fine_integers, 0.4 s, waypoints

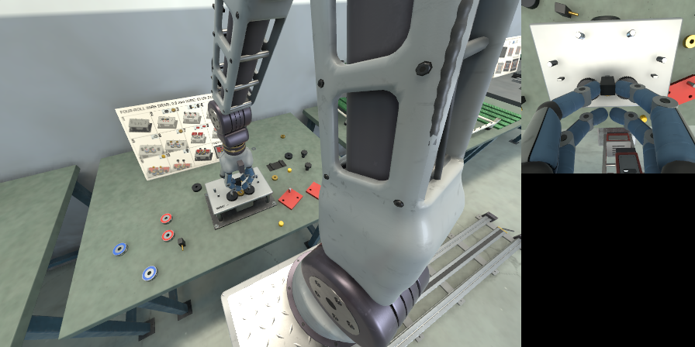R 632 73 140, 1 0 -100, 0 -100 0, 14, tips 19 -15 147, 18 15 147, -18 9 144, -18 -8 144. Base. Head -24 48. Camera 269 158 593, 61 -27 -74, -41 -91 0
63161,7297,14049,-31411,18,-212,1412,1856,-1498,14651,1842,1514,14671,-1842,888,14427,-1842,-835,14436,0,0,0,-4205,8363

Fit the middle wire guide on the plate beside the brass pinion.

63099,7243,13679,-31432,20,-164,0,1856,-996,14448,1842,906,14467,-1842,916,14414,-1842,-879,14504,3,-13,2,-4229,8363
